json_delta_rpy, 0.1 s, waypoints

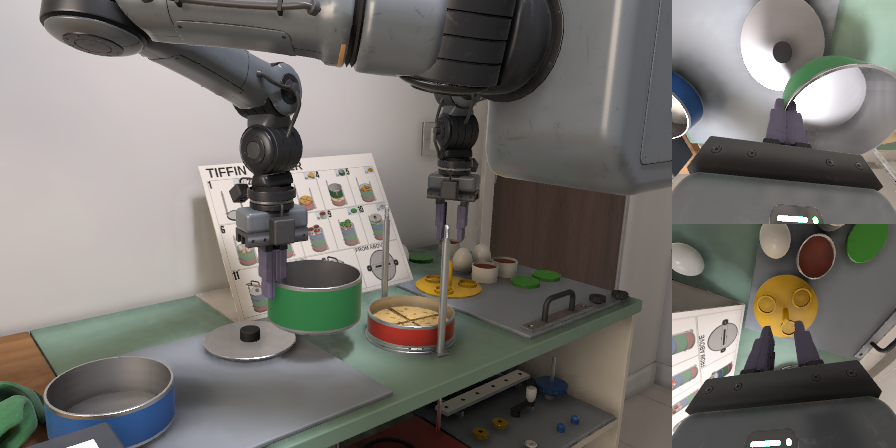R 426 -204 122, 0 0 -100, -87 -50 0, 30. L 357 259 118, 0 0 -100, -13 -99 0, 4. Base. Camera -370 693 414, 78 -59 -23, -60 -80 1

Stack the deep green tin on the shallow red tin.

{"right": {"position": {"x": 0.0, "y": -0.6, "z": -0.1}}, "left": {"position": {"x": -15.2, "y": -35.5, "z": 0.4}, "rotation": {"roll": -0.1, "pitch": 1.4, "yaw": 3.2}, "grip": 0.00}}
